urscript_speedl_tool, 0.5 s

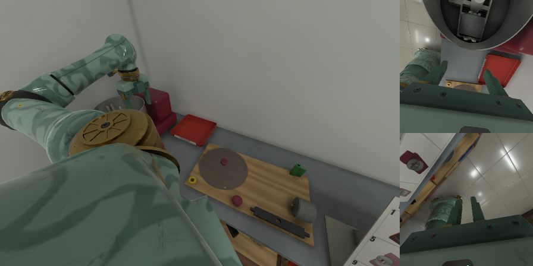R 540 455 -223, 0 100 0, 52 0 -85, 22. L -253 320 508, -1 100 1, 49 0 87, 84. Base. Head 64 43. Camera 599, 0 68 73, 100 0 0

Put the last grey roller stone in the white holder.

speedl(in_tool([0.000, 0.000, 0.000, 0.00, 0.00, 0.00]), a=5) # right
rq_move(204) # right
speedl(in_tool([-0.235, 0.038, 0.041, -0.01, 0.00, -0.03]), a=5) # left
rq_move(35) # left
set_base([0.000, 0.000, 0.000])
set_head([0.00, 0.00])
